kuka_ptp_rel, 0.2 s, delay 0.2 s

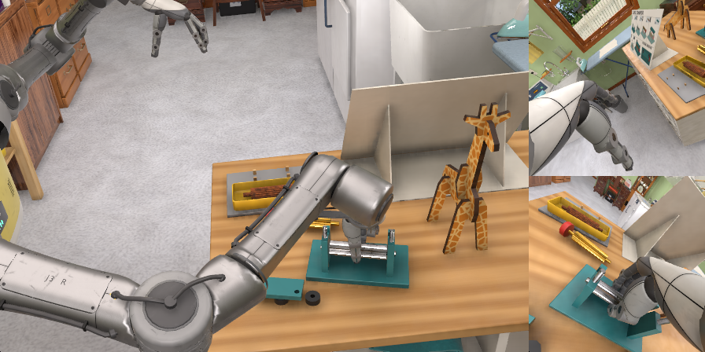R joints 67 39 -50 75 89 -66 -28, 765 -126 39, 0 0 -100, 37 93 0, 21, tips 16 32 134, 26 68 135, 7 69 135, -11 46 60. L joints 15 82 22 130 82 -96 40, 490 464 266, 0 0 -100, -100 0 0, 104, tips 9 10 133, 25 -112 135, 6 -113 135, -11 -113 131. Torso joints 643. Camera 510 -903 758, 10 83 -55, 98 -17 -8

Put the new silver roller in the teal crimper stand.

R: PTP_REL {A1 -0.08, A2 0.10, A3 0.03, A4 0.17, A5 -0.01, A6 0.00, A7 0.05}
R: GRIP(6.2)
